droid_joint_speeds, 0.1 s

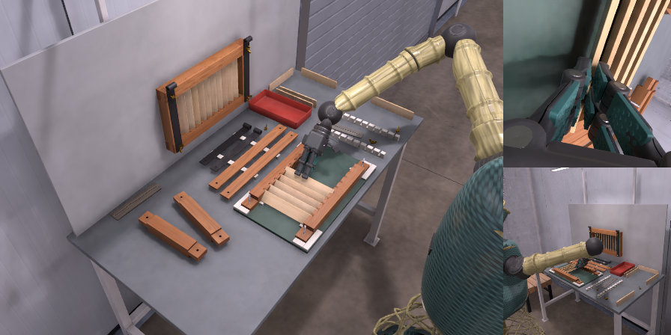R joints 130 62 31 118 -34 -33 21, 645 -232 45, 12 71 -70, 15 68 72, 5. Torso joints 595. Base. Camera 331 848 1127, 31 -65 -69, -90 -43 0

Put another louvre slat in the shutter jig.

[-0.09, -0.06, 0.03, -0.01, 0.03, 0.08, -0.03, 1.00, 0.001, 0.000, 0.000, 0.00]
